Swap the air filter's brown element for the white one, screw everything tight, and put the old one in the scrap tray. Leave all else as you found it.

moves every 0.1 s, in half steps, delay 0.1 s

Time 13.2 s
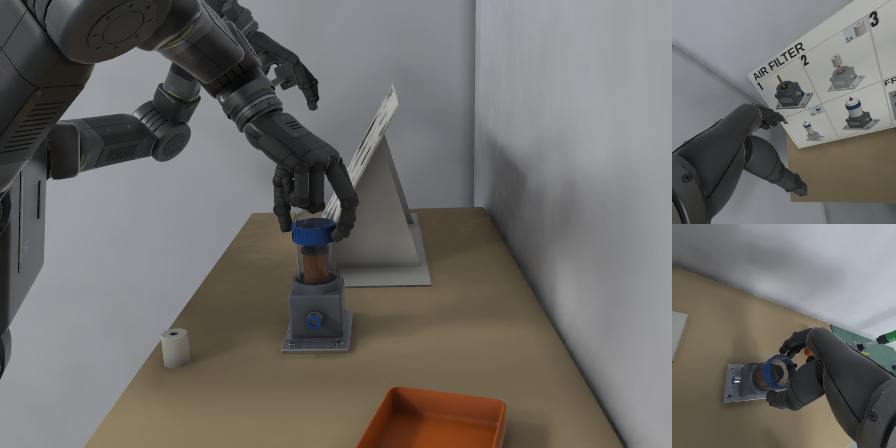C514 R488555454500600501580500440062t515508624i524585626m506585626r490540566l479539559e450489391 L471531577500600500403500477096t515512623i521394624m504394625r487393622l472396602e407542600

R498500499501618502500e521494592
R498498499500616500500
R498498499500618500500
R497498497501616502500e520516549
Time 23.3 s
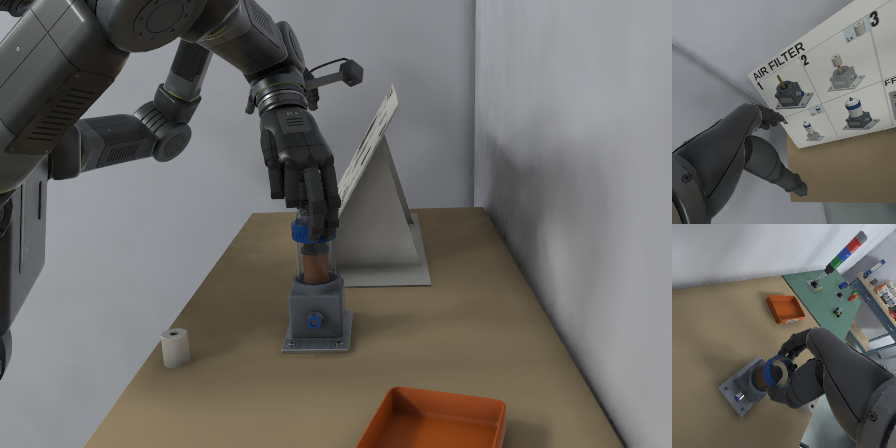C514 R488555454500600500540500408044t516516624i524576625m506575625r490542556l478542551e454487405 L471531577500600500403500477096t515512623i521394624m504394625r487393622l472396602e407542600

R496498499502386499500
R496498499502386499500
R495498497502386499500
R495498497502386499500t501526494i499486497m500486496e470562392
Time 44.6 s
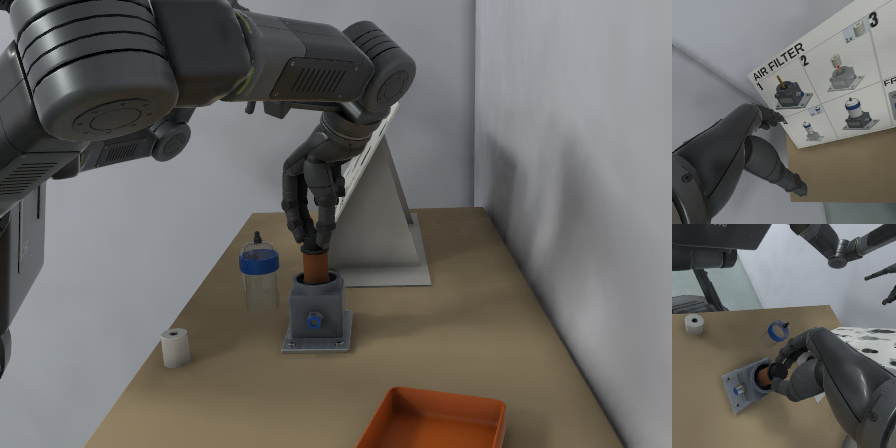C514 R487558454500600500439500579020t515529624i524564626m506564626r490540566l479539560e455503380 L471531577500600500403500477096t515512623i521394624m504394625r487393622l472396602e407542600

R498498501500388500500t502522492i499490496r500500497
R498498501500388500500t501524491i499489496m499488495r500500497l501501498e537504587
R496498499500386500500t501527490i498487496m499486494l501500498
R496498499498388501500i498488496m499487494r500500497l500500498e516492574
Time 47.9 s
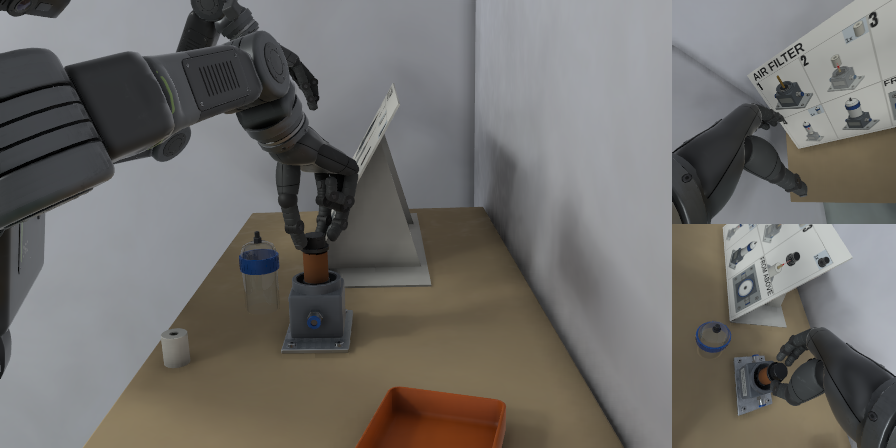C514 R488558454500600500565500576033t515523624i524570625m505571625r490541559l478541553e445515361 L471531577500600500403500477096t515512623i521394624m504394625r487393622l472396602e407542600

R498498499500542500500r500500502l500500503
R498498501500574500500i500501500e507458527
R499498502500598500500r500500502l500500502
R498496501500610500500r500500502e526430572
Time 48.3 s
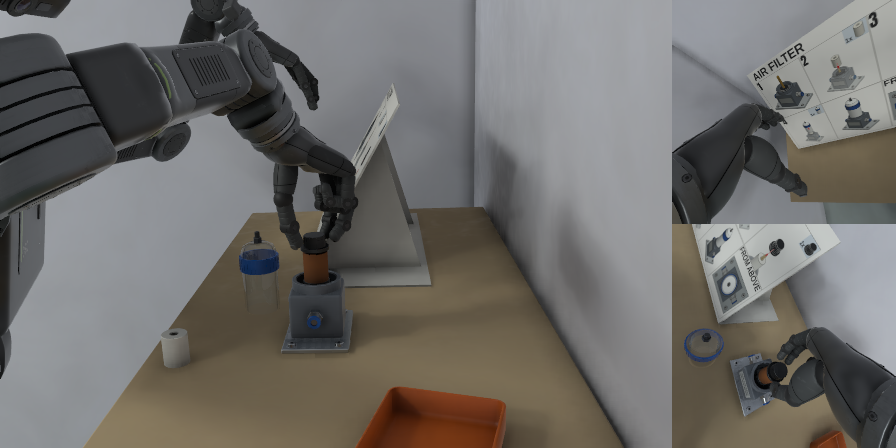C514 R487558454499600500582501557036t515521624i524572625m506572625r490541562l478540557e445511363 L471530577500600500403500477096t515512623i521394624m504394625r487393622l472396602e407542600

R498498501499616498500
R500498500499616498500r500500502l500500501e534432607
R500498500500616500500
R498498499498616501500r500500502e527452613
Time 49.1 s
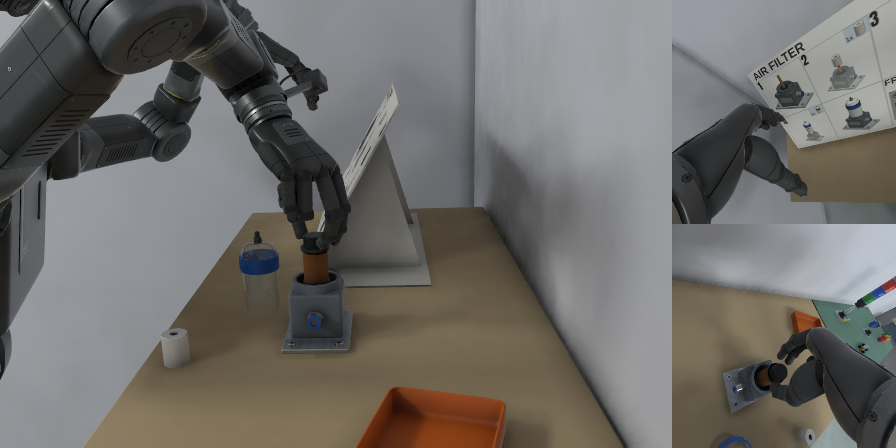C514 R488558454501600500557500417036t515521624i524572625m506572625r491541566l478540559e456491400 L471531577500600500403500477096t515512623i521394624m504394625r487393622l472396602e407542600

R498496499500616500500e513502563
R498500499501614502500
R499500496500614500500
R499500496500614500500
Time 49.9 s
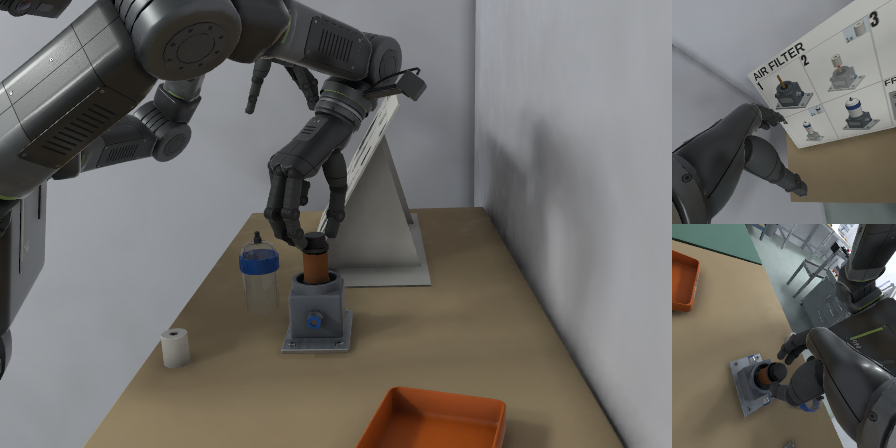C514 R488558454500600500416500446036t515521624i524572625m506572625r491541566l478540559e460494413 L471531577500600500403500477096t515512623i521394624m504394625r487393622l472396602e407542600

R497498497502616499500e502530416
R497500497502616501500e495538398
R497498497502616501500e485538392
R497498497502614499500e471528396
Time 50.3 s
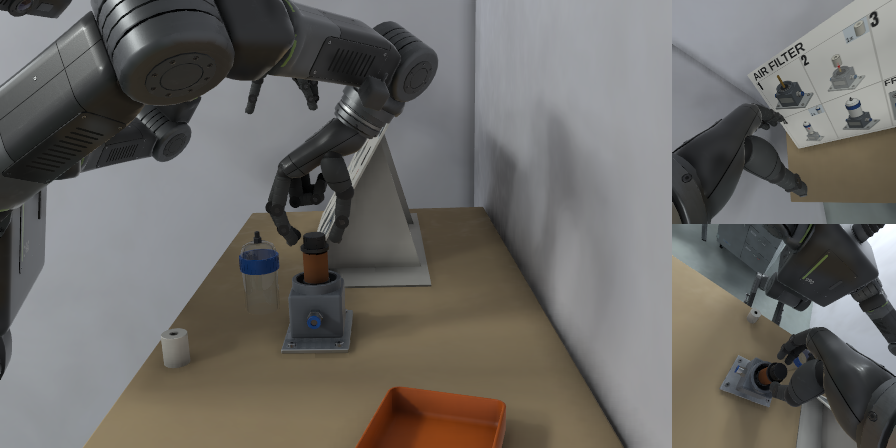C514 R488558454500600500403500524036t515521624i524572625m506572625r491541566l478540559e460499397 L471531577500600500403500477096t515512623i521394624m504394625r487393622l472396602e407542600

R498498499502596499500t500506500i500494500m500494500e468520415
R498496499502568499500t500511500i500489500m500489500e473516439
R498498501502540499500t500503500i500497500m500498500
R498498501499518498500t501512497i499495499m500495498r500500498l501500499
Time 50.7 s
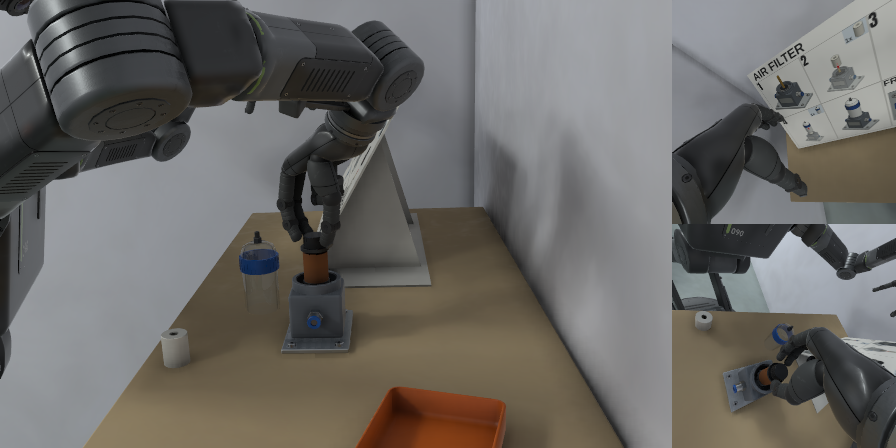C514 R487558454499600500438500579026t515526624i524568625m506567625r491541566l478540559e455503380 L471531577500600500403500477096t515512623i521394624m504394625r487393622l472396602e407542600

R498498501499478498500t503525491i498490497m500490495r500500497l501500498
R498498499499430498500t504538483i497482494m499482492l501500497
R498498501500398500500r499500497
R496498501500388500500i498483494m499482493r499500497l500500498e547506589
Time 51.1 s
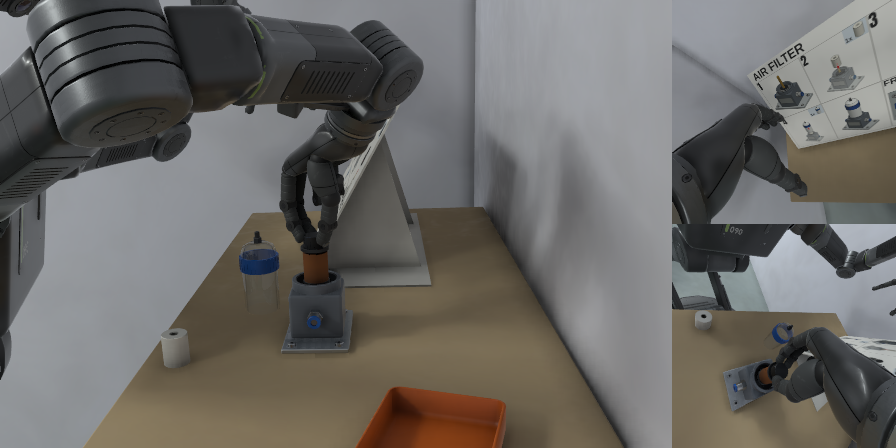C514 R488558454500600500429500571018t516531623i523564625m506564624r491541564l479540558e457505382 L471530577500600500403500477096t515512623i521394624m504394625r487393622l472396602e407542600

R496498501500386500500m500483493l500500498
R494498502500384500500t503532485i498484494m501484493r500500497l500500498e528496586
R494498500498386501500t503531487i497486495m501486494l501501498
R496498499498388501500t502528488i497488496m500488495r500501497l500501498e505478569
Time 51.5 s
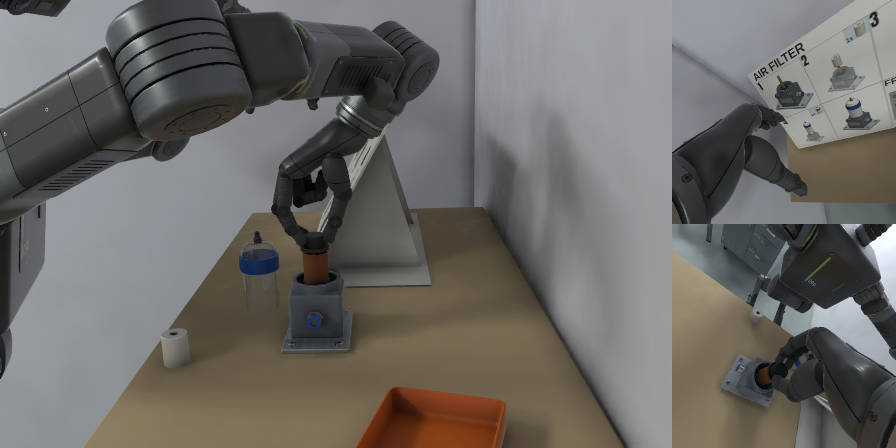C514 R488558454500600501400500502017t516531624i524563625m505563624r490540561l479540555e464506399 L471531577500600500403500477096t515512623i521394624m504394625r487393622l472396602e407542600

R496498499498386501500t501526490i498490497m499489496r500501497l500501498e489456567
R496498499500386500500t500523491i499490497m500491496l500500498e478444556
R496498499498386501500t500522492i499491497m500491497r500501498l500501498e477454535
R495498497498386501500t499521493e471452523
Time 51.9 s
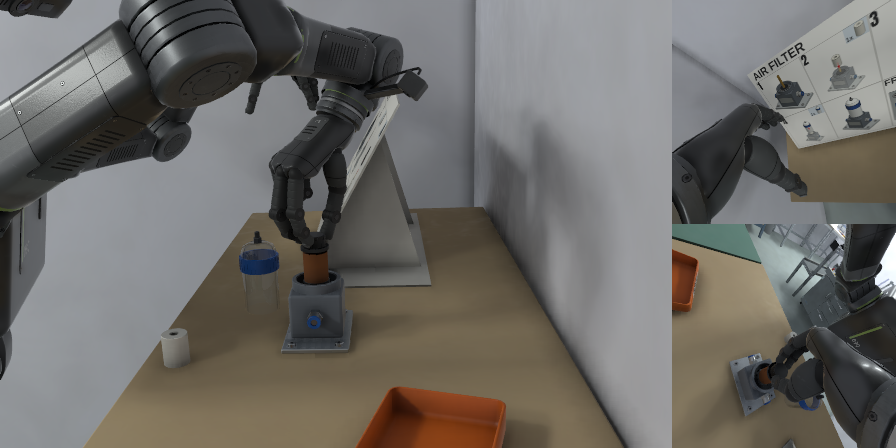C514 R488557454500600501427501432017t517531624i524564625m506563624r490541557l478541552e463498411 L471531577500600500403500477096t515512623i521394624m504394625r487393622l472396602e407542600

R497498497498388501500t499520493m500491497r500501499e470456504
R497498497500386500500r500501499
R497498497500388500500
R497498497499386498500t500523492i498490497m500490496e481490447
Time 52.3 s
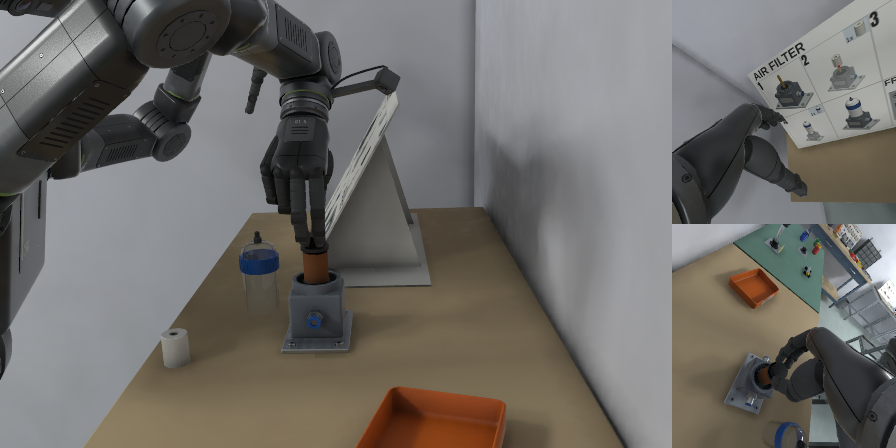C514 R488557454500600501495501400018t516531624i524564625m506564625r490542556l478542551e458490411 L471531577500600500403500477096t515512623i521394624m504394625r487393622l472396602e407542600

R497498497499386498500
R497498497499386498500
R499498496498388501500
R499498496498386501500
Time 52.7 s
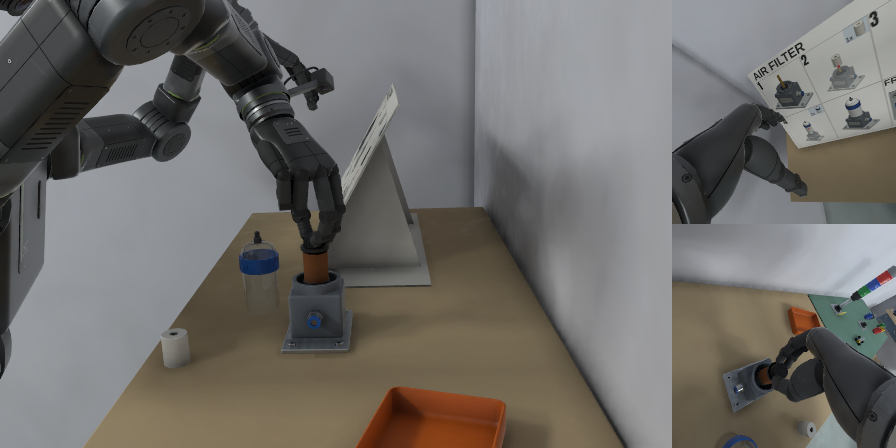C514 R487557454500600501566501425018t516531624i523564625m506564625r490542556l478542551e454490398 L471531577500600500403500477096t515512623i521394624m504394625r487393622l472396602e407542600

R499498496500388500500
R499500496501388498500
R499500496501386498500
R499498498499386498500e467568410
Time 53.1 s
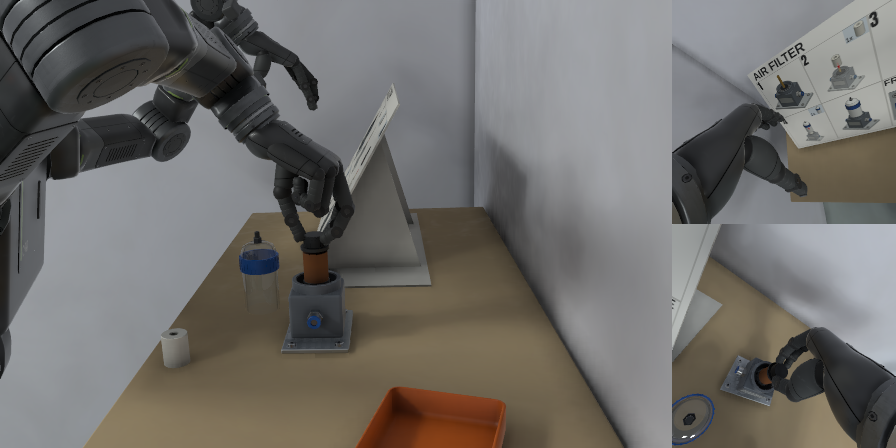C514 R487557454499600500600501492018t516531624i523563625m506564625r490542556l478542551e450499378 L471531577500600500403500477096t515512623i521394624m504394625r487393622l472396602e407542600

R499498498500392500500
R499500498502396499500
R499496498501418498500
R499492498501454498500
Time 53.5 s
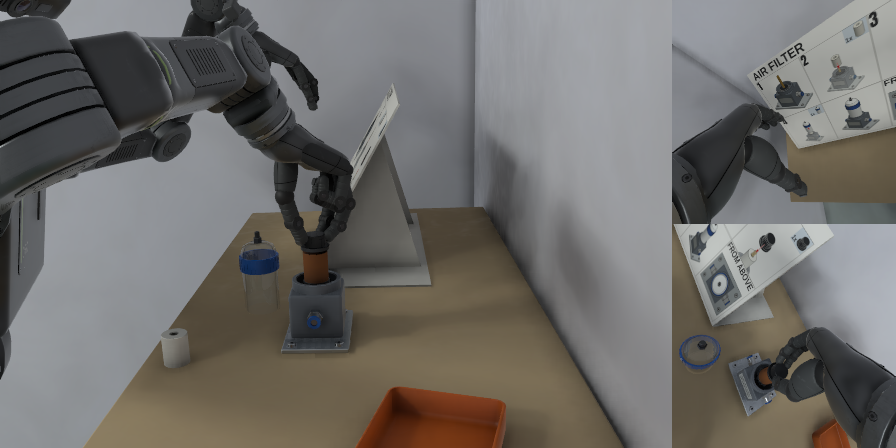C514 R487557454499600499578501562018t515531624i523563625m506564625r490542556l478542551e446512363 L471531577500600500403500477096t515512623i521394624m504394625r487393622l472396602e407543600

R500490500e497500497
Re495492497
hold
Rt501522492i499491497
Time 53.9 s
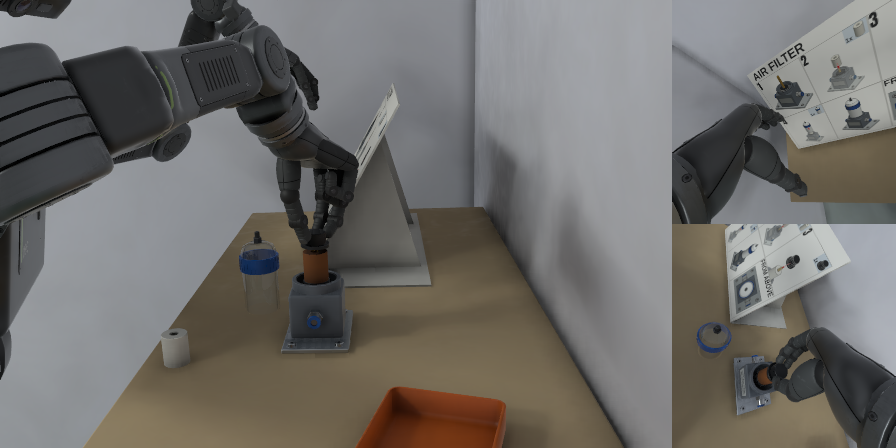C514 R487556454500600500564500577018t515531624i523563625m506564625r490542556l478542551e445514362 L471531577500600500403500477096t515512623i521394624m504394625r487393622l472396602e407542600

hold
hold
hold
R493484489500526500500
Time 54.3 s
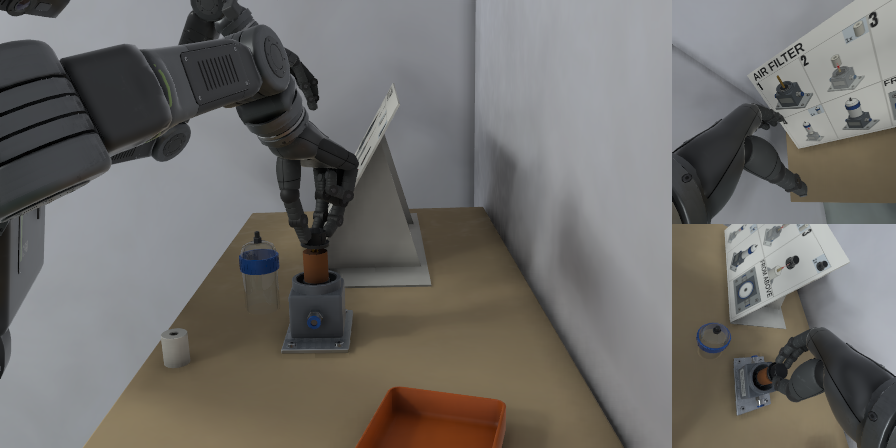C514 R488556454500600500564500577018t515531624i524563625m507564625r490542556l478542551e445514361 L471531577500600500403500477096t515512623i521394624m504394625r487393622l472396602e407542600

R487474477500554500500
R480492458500576500500
R475524447500584500500
R474548443500592500500e494488500
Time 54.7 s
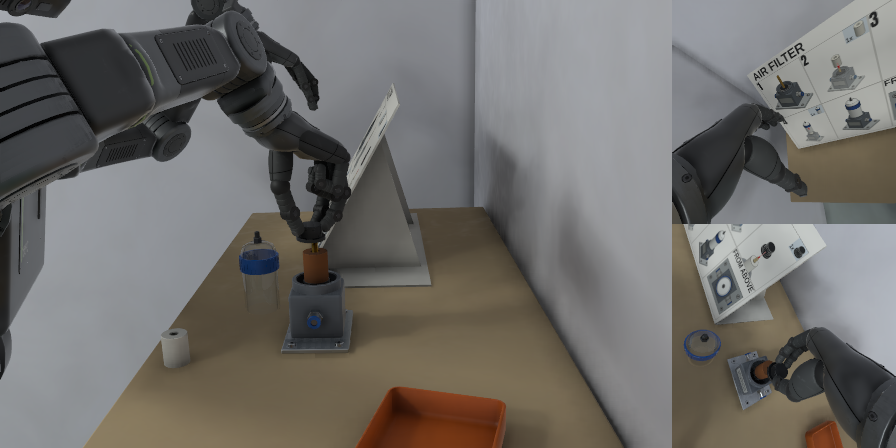C514 R486554450500600500584500554018t515531624i524563625m507564625r490542556l478542551e442511360 L471531577500600500403500477096t515512623i521394624m504394625r487393622l472396602e407542600

R474554445500598500500e507478517
R475554447500602500500t502522492m499489495e522474533
R476556449498602501500e535478544
R476558451498602501500e543482552
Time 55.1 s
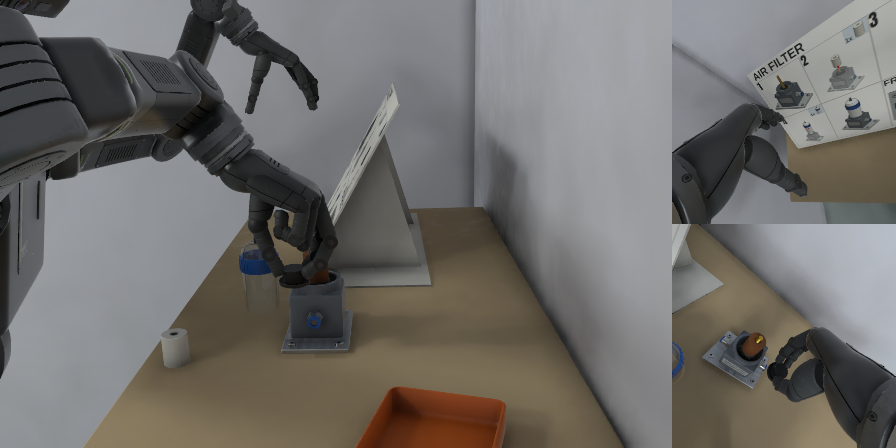C514 R481564439500600501600500490018t514531624i524563625m506564625r490542556l478542551e442508362 L471531577500600500403500477096t515512623i521394624m504394625r487393622l472396602e407543600

R477562453499600502500e546490554
R479564460499596502500e548498553
R483564467499592502500t502517494i499493498m500491496
R490554480498582501500t501506499i500498500m500497499
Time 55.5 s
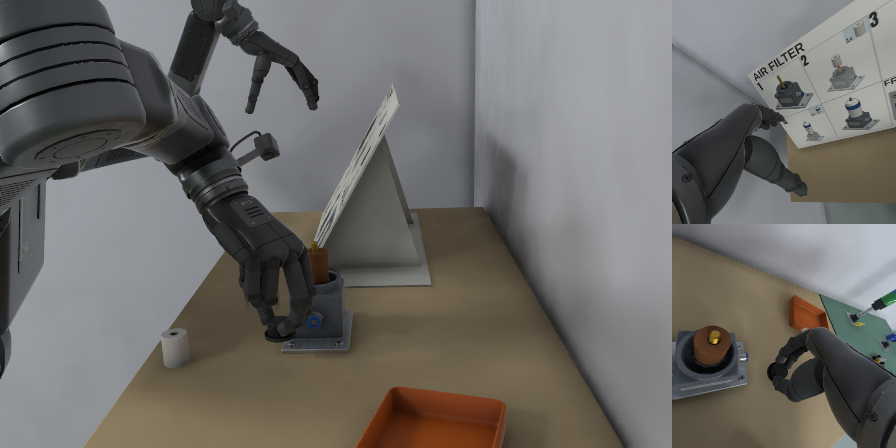C514 R477576429500600501571501430018t515531624i524563625m506564625r490542556l478542551e451506372 L471531577500600500403500477096t515512623i521394624m504394625r487393622l472396602e407542600

R495538491498570501500t500499500i500501500m500501500
R498520499498544501500t500499500i500501500m500501500
Rt500498500i500502500m500502500
Rt500498500i500502500m500502500
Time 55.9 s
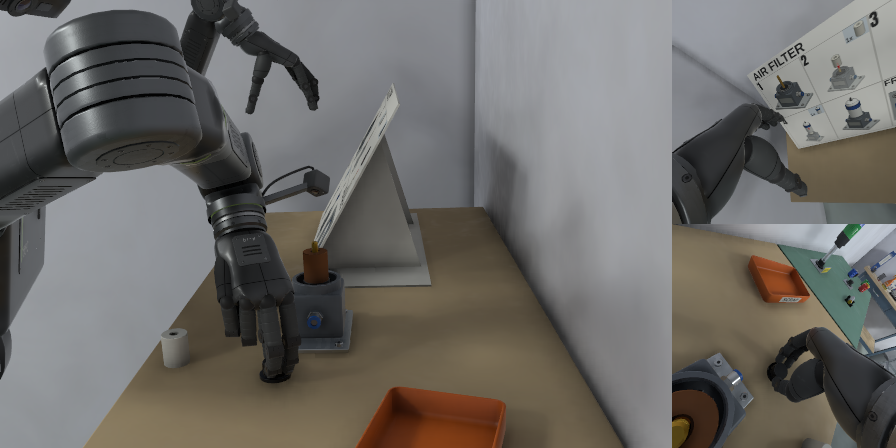C514 R476585427500600500530500405021t515529624i524565625m506566625r490542556l478542551e458509380 L471531577500600500403500477096t515512623i521394624m504394625r487393622l472396602e407542600

Rt500493500i500506500m500506500r500499501l500499501
Rt500490500i499510500m500509500r500497503l500500503
Ri499508500m500507500r500498506l500499504
Rl501497504
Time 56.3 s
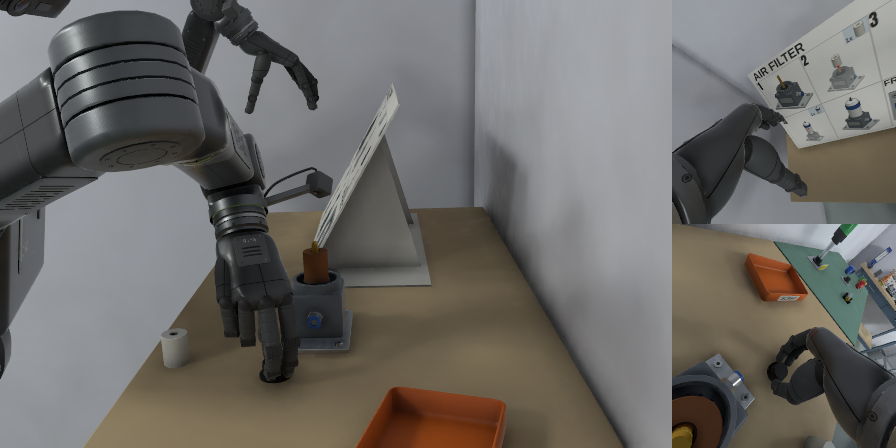C514 R476585427500600500529500404033t515523624i524571625m506571625r490541557l478541552e458509380 L471531577500600500403500477096t515512623i521394624m504394625r487393622l472396602e407542600

R499500498l501498505
Rr500500502
Rr500500502
Rr500500502l500500502
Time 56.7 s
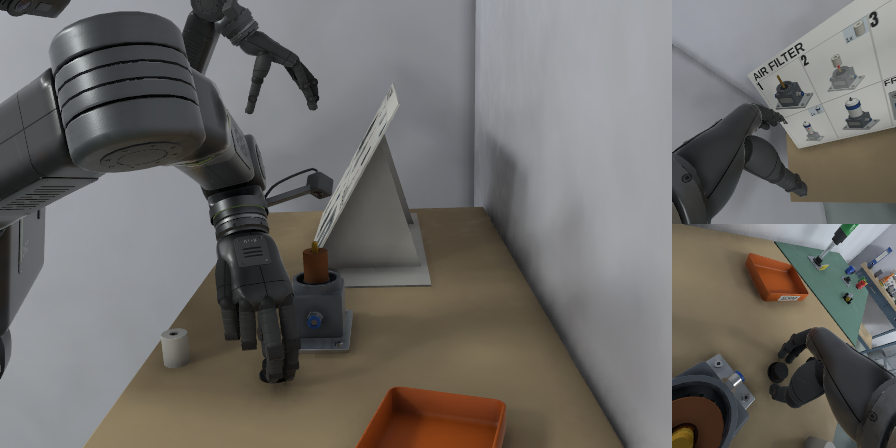C514 R476585427500600500529500404042t515518624i523575625m506575625r490540562l479539558e458510380 L471531577500600500403500477096t515512623i521394624m504394625r487393622l472396602e407542600

Rr500500502
Rm501500500r500500502
R499478502r500500502
R502444506
R511414524e483446519
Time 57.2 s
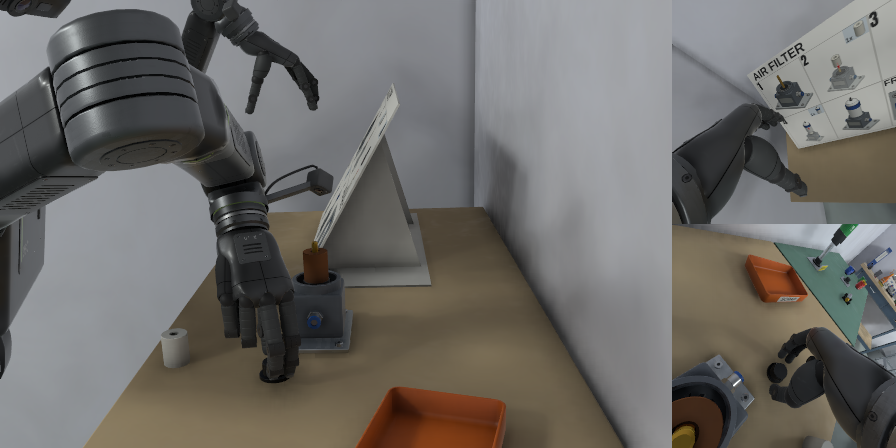C514 R476583427500600500530500404042t515518624i523575625m507575625r490540566l478539560e458509380 L471531577500600500403500477096t515512623i521394624m504394625r487393622l472396602e407542600

R523398554e485422552
R533398582t500497500i500503500m500503500e488410586
R539402597e493422602
R538432593e504454596
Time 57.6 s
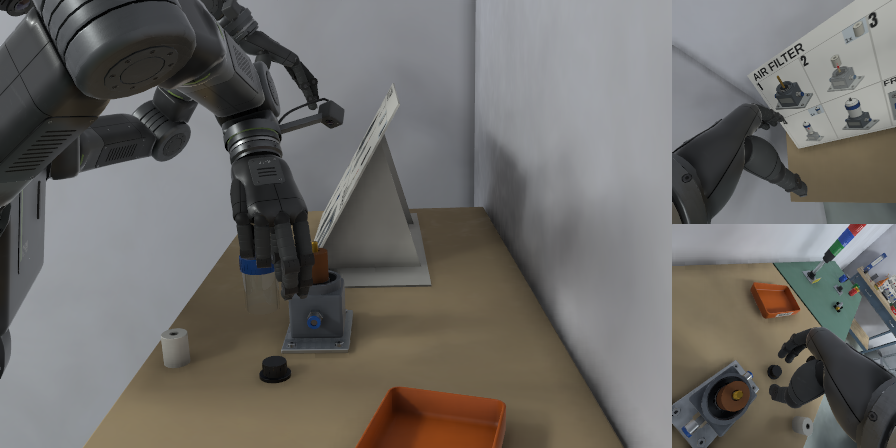C514 R481563439500600500529500404044t515517624i523577625m507576625r490540566l478539560e455496389 L471530577500600500403500477096t515512623i521394624m504394625r487393622l472396602e407542600

R535476582502500499500e518488582
R525522553e525512560
R511546524
R501544504t500506500i500495500m500495500
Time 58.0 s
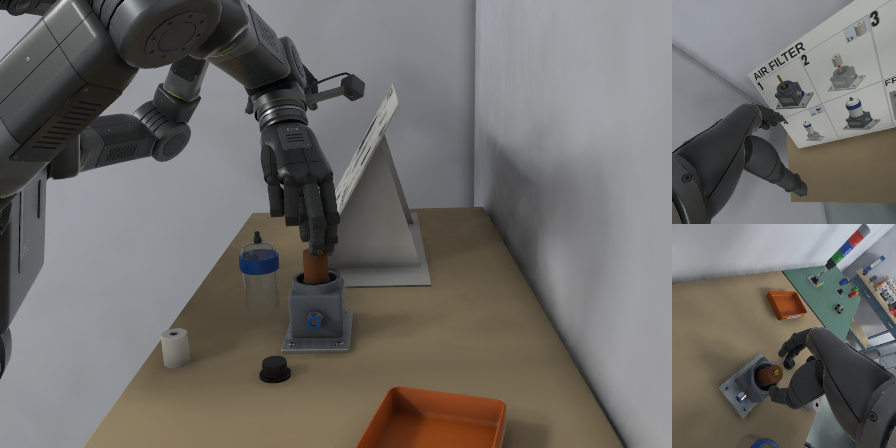C514 R488561454500600500529500404048t515515624i523578625m507578625r490540566l478539560e457491406 L471531577500600500403500477096t515512623i521394624m504394625r487393622l472396602e407542600

R497522497502496499500t500512500i500489500m500489500
R499504496500494500500t500512500i500489500m500488500
R498498499500494500500t500511500i500489500m500489500
R499500498500496500500t501503500i500499500m499498500
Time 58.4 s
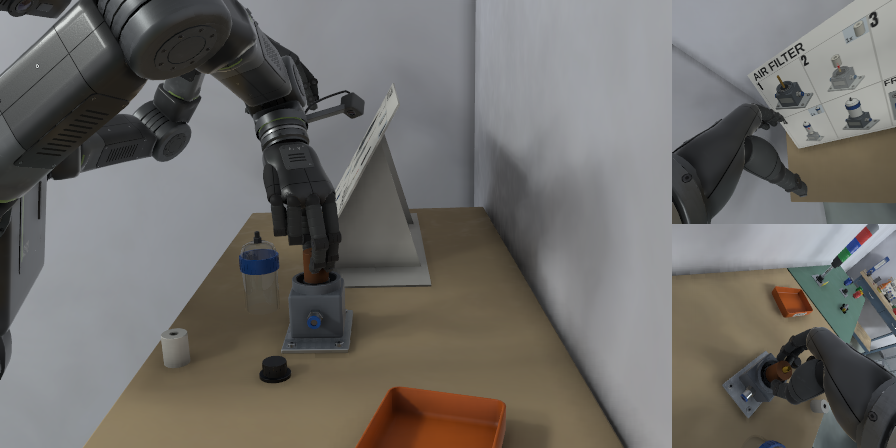C514 R488565454500600500532500405027t515526624i523568625m507568625r490540566l478539560e459493407 L471531577500600500403500477096t515512623i521394624m504394625r487393622l472396602e407542600

Rt502517495i499493498m499493497r500500498l501500498
Rt504531487i498487495m499486493r500500497
Rt504535484i498484494m499483492l501500497
Rt504536484i498481494m499481492r500500497l501500497
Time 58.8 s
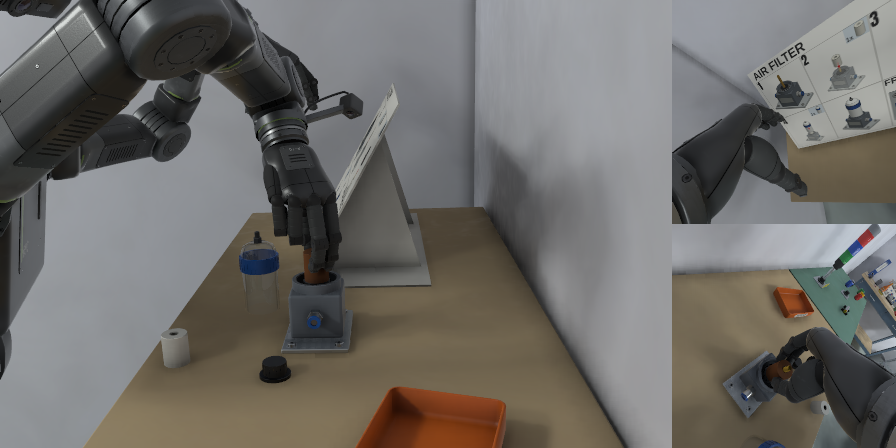C514 R488565454500600500533500406021t515529624i523566625m506566625r490540564l479539558e459493407 L471531577500600500403500477096t515512623i521394624m504394625r487393622l472396602e407542600

R499492496r500500497
R499468496t503534484r500500497l500500498
R499438496t502529488i497486495m501486494r500500497l500500498e478472496
R500404492t502522492i498490497m501490496l500500498e456446498
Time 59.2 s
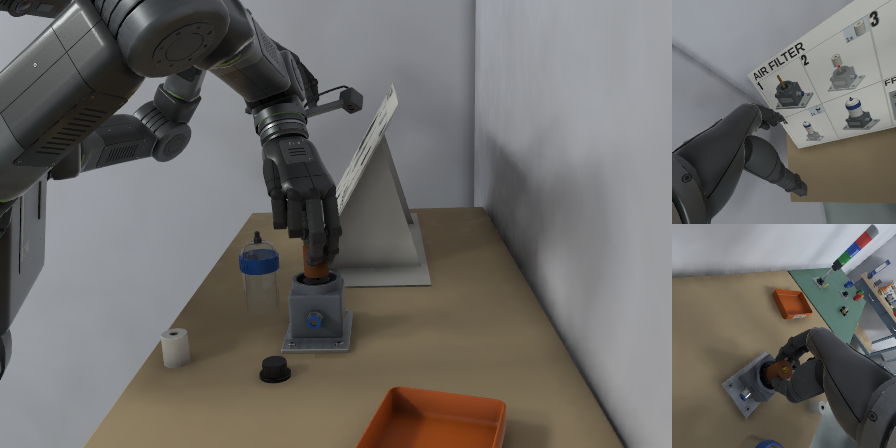C514 R488562454500600500533500406020t515529624i524564625m504564625r490540561l479539555e458492407 L471531577500600500403500477096t515512623i521394624m504394625r487393622l472396602e407542600

R503386482r500501497l500501498e450444491
R516392452499502498500t503524492l500501498e457464466
R528416422e468486443
R541448393t502522493r499501499l500501499e475504426
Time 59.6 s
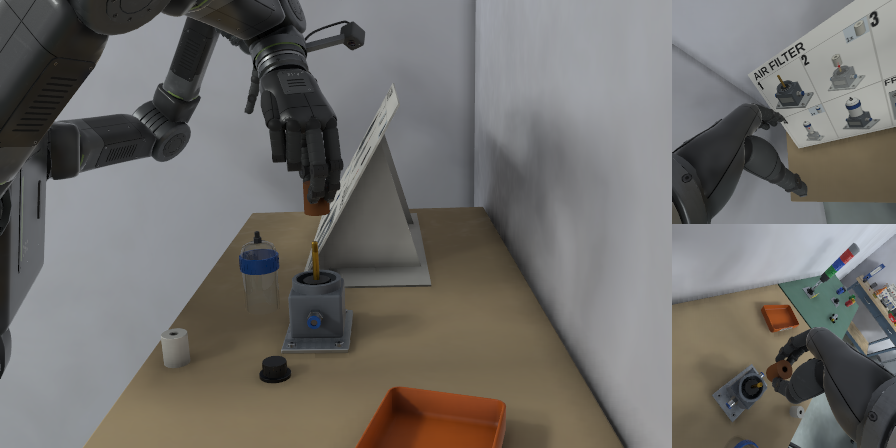C514 R490541448500600500532500405021t514529624i524565625m505565625r491541558l479540552e450483403 L470531577500600500403500477096t515512623i521394624m504394625r487393622l472396602e407542600

R545472384e481516422
R546490380500502500500e485526421
R546494380m501490496r500501499l500501499e487536423
R547498377
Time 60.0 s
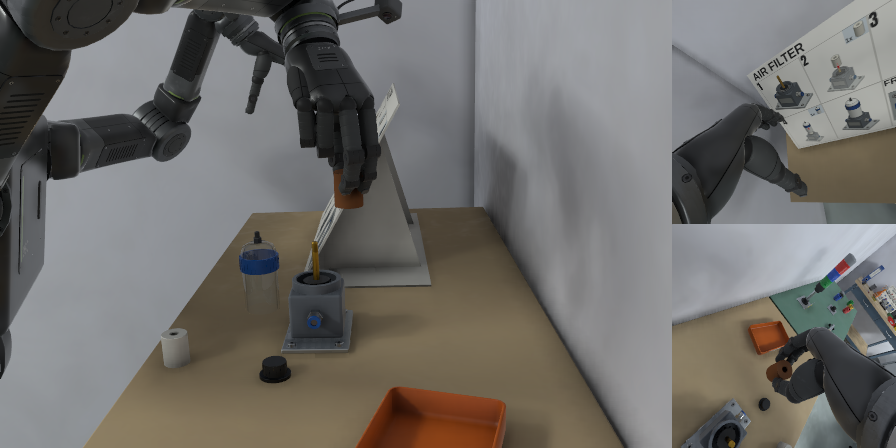C514 R499536426500600501532501405021t514529624i524565625m505565625r490541557l478541552e446486388 L471531577500600500403500477096t515512623i521394624m504394625r487393622l472396602e407542600

R546504380
R544520382498502499500
R541540391
R534570412
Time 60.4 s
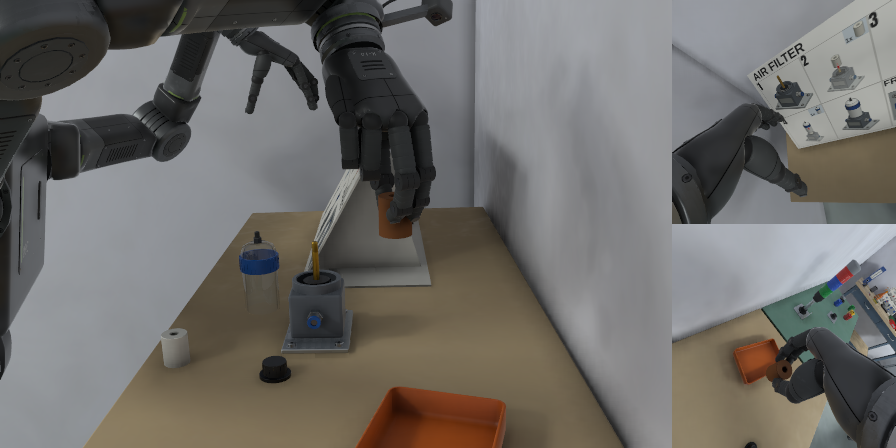C514 R509539402500600500531500405021t514529624i525565625m507565625r490542556l478542551e443494374 L471531577500600500403500477096t515512623i521394624m504394625r487393622l472396602e407542600

R527594432499502498500
R517614456
R509616473t504522493i497490497r500501499e515564473
R503598489e516556481
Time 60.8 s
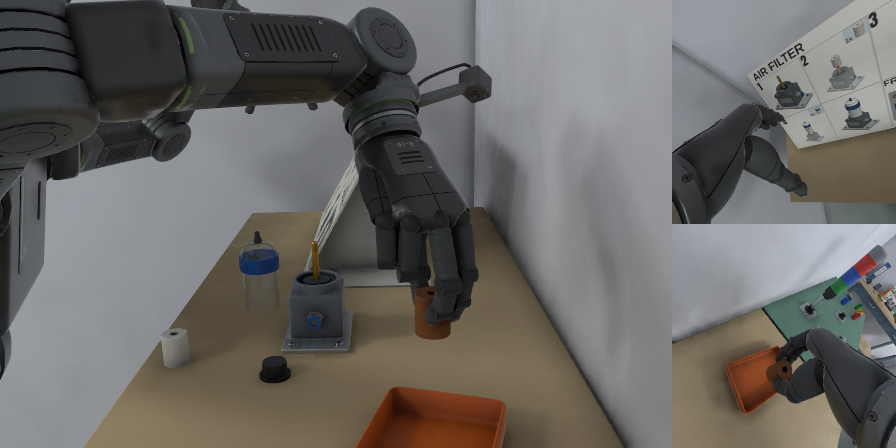C514 R514559389500600500530500405021t514529624i525565625m507565625r490542556l478542551e444504366 L471531577500600500403500477096t515512623i521394624m504394625r487393622l472396602e407542600

R499572496
R498540501
hold
hold
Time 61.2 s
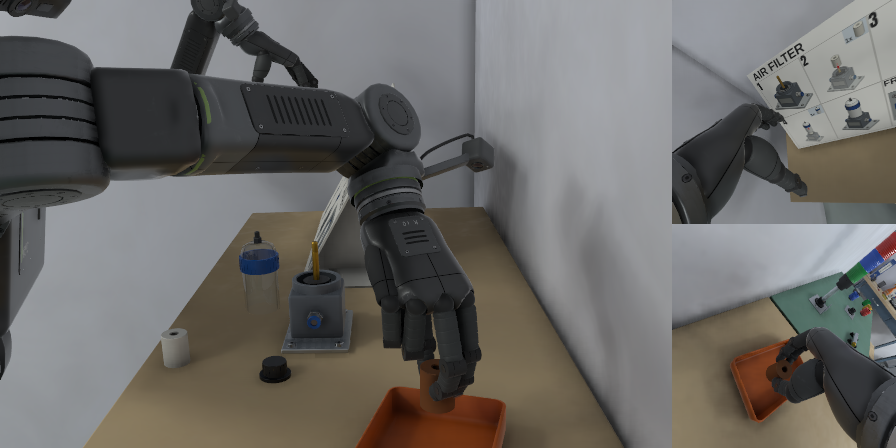C514 R515572388500600500530500405022t515529624i523565625m507565625r490543555l478542551e446513363 L471531577500600500403500477096t515512623i521394624m504394625r487393622l472396602e407542600

hold
hold
hold
R498496501
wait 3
R498524501
R498550501t502517494i499491497m500492497e511534495
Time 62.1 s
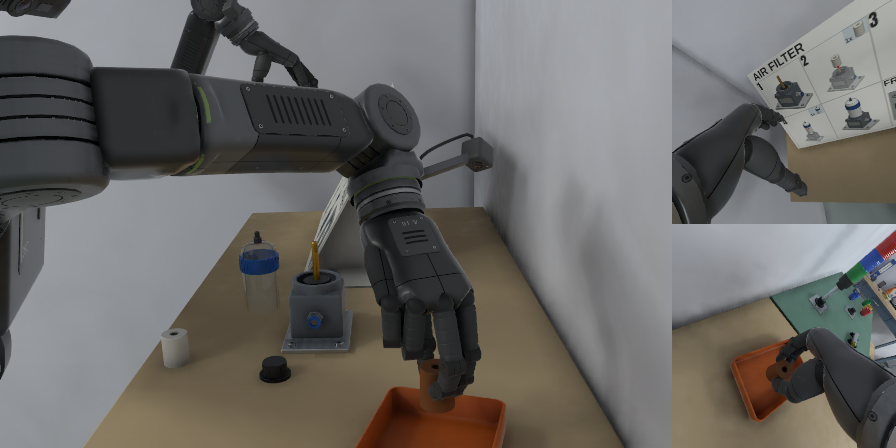C514 R515572388500600500530500405022t515529624i523565625m507565625r490543555l478542551e446513363 L471531577500600500403500477096t515512623i521394624m504394625r487393622l472396602e407542600

R498558499t500506498i500497499m500497499
R498540499t500499500i500501500m500501500
R498520499t500499500i499502500
Rt500499500i499502500m500502500
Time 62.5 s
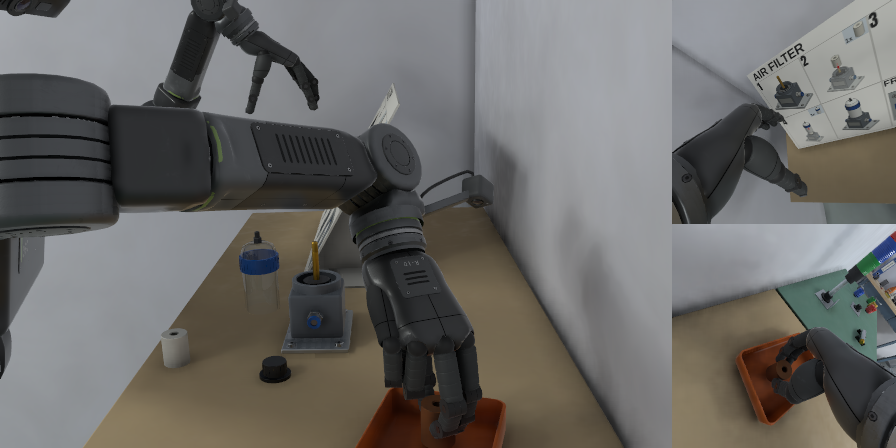C514 R515581388500600500530500405024t515527624i524566625m507566625r490543555l478542551e448518362 L471531577500600500403500477096t515512623i521394624m504394625r487393622l472396602e407542600

Rt500498500i500502500m500503500
R498498501t500494500i500506500m500506500r500499502l500499501
Rt500490500i500509500m500509500
Rt500492500i500507500m500507500r500499505l501498505
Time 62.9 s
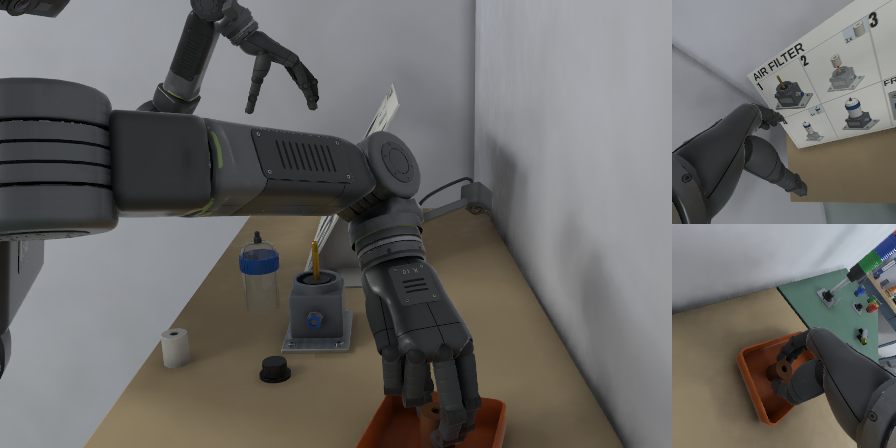C514 R515582388500600500530500405030t515525624i524569625m507569625r490542556l478542551e448518362 L471531577500600500403500477096t515512623i521394624m504394625r487393622l472396602e407542600

Rt500496500r500499504l501499503
R498494501500502500500r500499507l501499506
R498470501500506500500
R495440504500510500500r500499505l500499504
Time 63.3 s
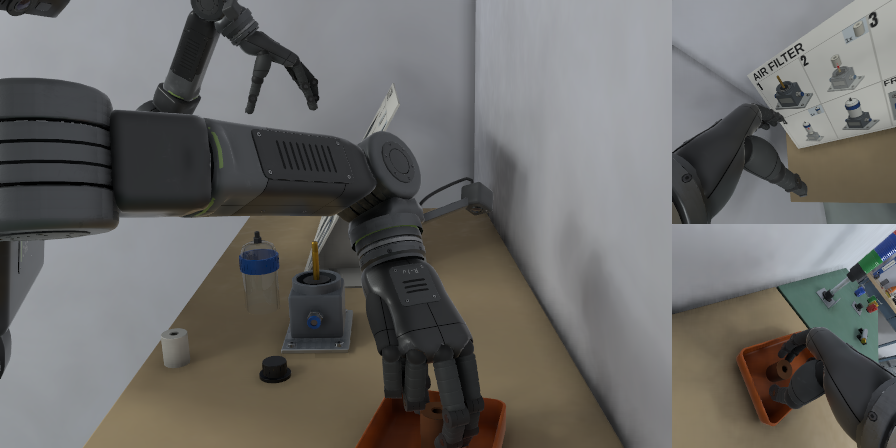C514 R515582388500600500529500404044t515517624i524576625m507576625r490541561l479540555e448518362 L471531577500600500403500477096t515512623i521394624m504394625r487393622l472396602e407542600

R467428524500514500500r500500502l500500502
R429440551500516500500
R401464571500518500500
R393484579500518500500t500498500i500502500m500502500e504478515
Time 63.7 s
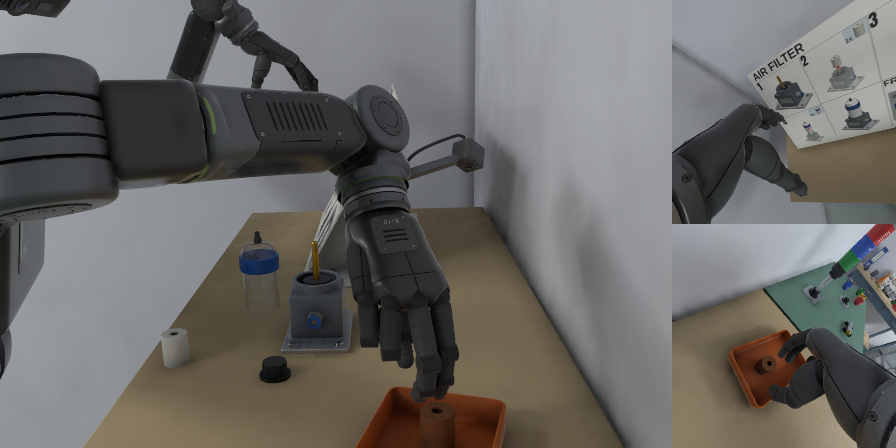C514 R509571393500600500521500402044t515517624i524576625m507576625r490540566l479539559e447514363 L471531577500600500403500477096t515512623i521394624m504394625r487393622l472396602e407542600

R392494582501520502500t500497500i500503500m500503500e511472526
R392498582501520502500e513456538
R389498580501520502500e514454544
R387500581501520502500e513442556
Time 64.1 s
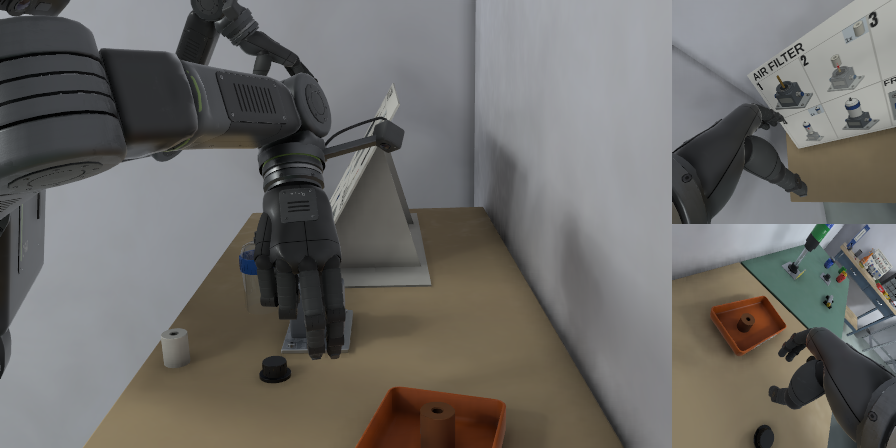C514 R487569409501600500508500400049t515515624i524579625m507579625r490540566l479539559e448509367 L471531577500600500403500477096t515512623i521394624m504394625r487393622l472396602e407542600

R387500581501522504500e516442566
R389500580501522502500e518446572
R389504580501520502500e522456579
R393510577501518502500e523462585
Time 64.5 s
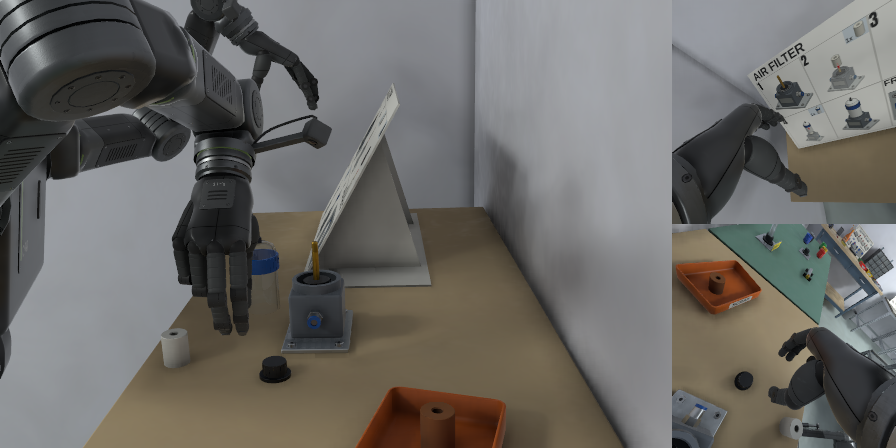C514 R466569424501600500493500400050t515515624i524579625m507579625r490540566l479539559e450497379 L471531577500600500403500477096t515512623i521394624m504394625r487393622l472396602e407542600

R414520563503516503500e523478577
R436532545503516503500e523492560
R463528523
hold
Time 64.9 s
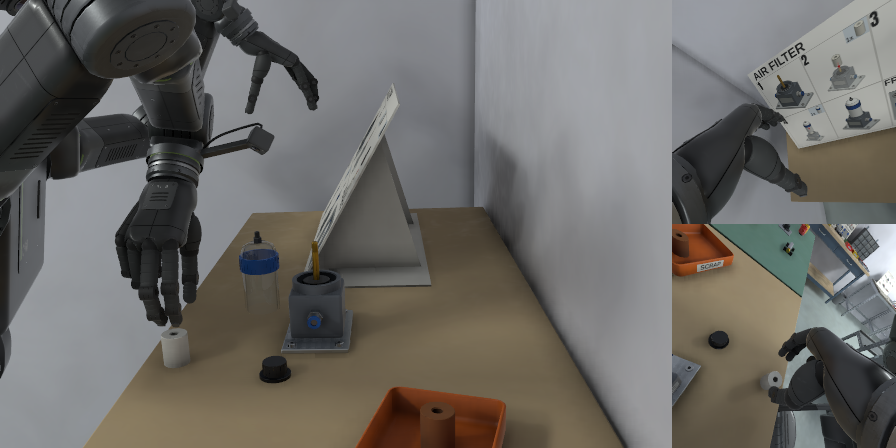C514 R448572437501600499482500402050t515515624i524579625m507579625r490540566l479539559e455492395 L471531577500600500403500477096t515512623i521394624m504394625r487393622l472396602e407542600

R496502499
hold
hold
hold
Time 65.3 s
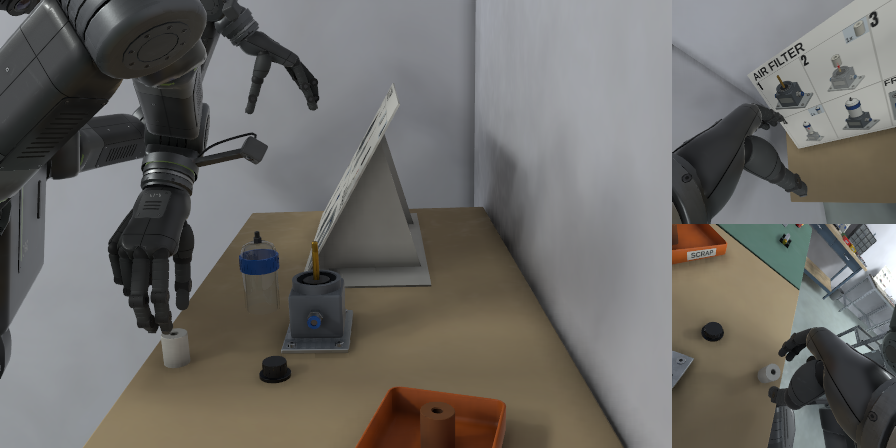C514 R446574438500600500480500402050t515515624i524579625m507579625r490540566l479539559e456492397 L471531577500600500403500477096t515512623i521394624m504394625r487393622l472396602e407542600

hold
R499500498
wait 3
R500516494
R502534491t500503500i500497500m500498500
R500542492t501505500i500498500
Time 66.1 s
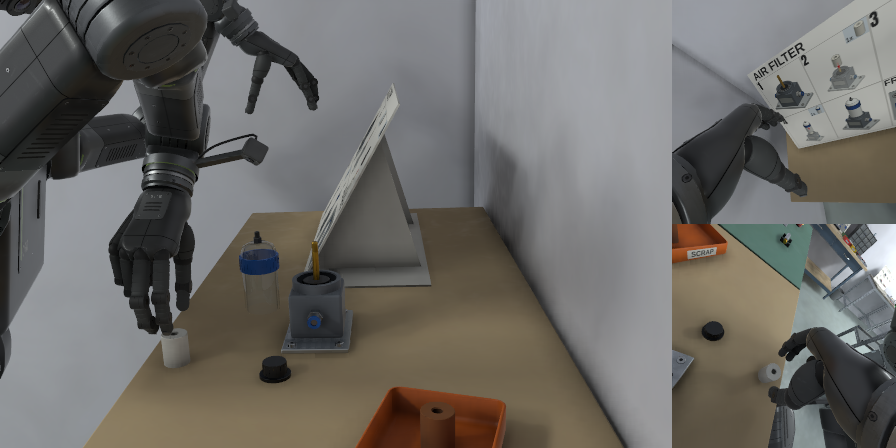C514 R446575438500600500480500402050t515515624i524579625m507579625r490540566l479539559e456493397 L471531577500600500403500477096t515512623i521394624m504394625r487393622l472396602e407542600

R499538496t501512499i500495500m499495499r500500498l500500498
R499522498t500504500m500496500r500500501l500499500
R499508498500498500500t500506500i500491500m500492500r500500501l500500501
R498498499500496500500t500508501i500488500m500489501
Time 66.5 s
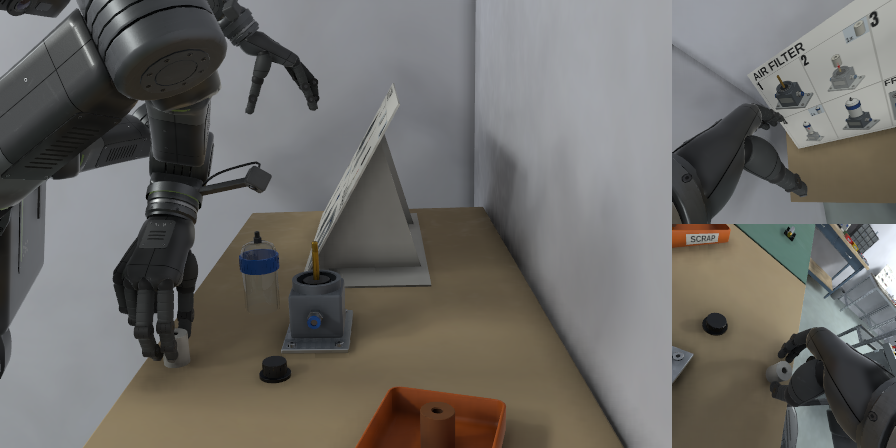C514 R447583437500600500480500402037t515523624i524575625m506575624r490540565l479539558e460497398 L471531577500600500403500477096t515512623i521394624m504394625r487393622l472396602e407542600

R498498499500496500500m500489500
Rt501511497i499495498m500495498r500500499l500500499
Rt502525491i498489496m499490495r500500497l501500497
Rt503533486i498485495m499487494
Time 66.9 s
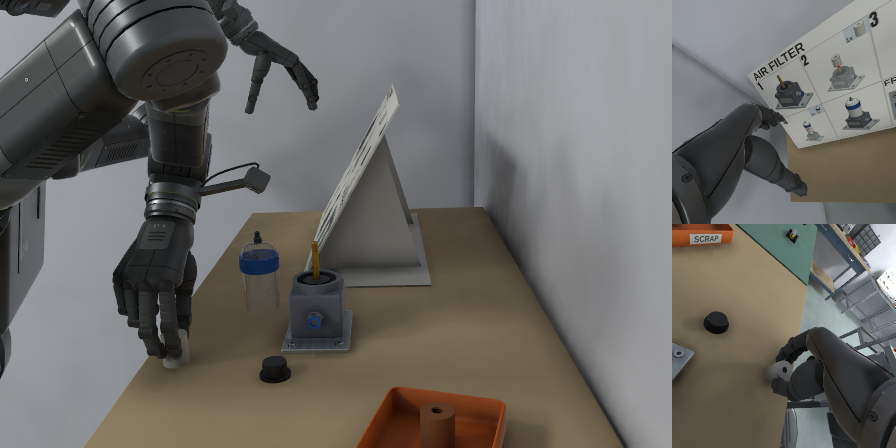C514 R447583437500600500482500402024t515527625i524565625m506566625r490540566l478539560e460497399 L471531577500600500403500477096t515512623i521394624m504394625r487393622l472396602e407542600

Rt503533486i498483495m499484494r500500497l501501497
Rt504533485i498481494m500483493r500500497l501500497
R499482498t504534485i497479493m500481492
R501454498t504532486i497481493m500482493r500500497l500500498
